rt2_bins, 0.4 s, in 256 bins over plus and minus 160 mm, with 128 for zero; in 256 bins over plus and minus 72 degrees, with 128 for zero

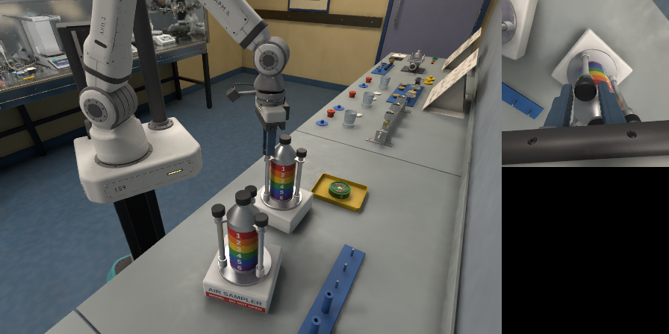R 366 317 244, 0 0 -100, -95 33 0, 30. Base. Camera 895 -47 613, -72 42 -56, 51 86 0

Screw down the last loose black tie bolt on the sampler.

0 128 127 134 128 128 219 186 128 128 128
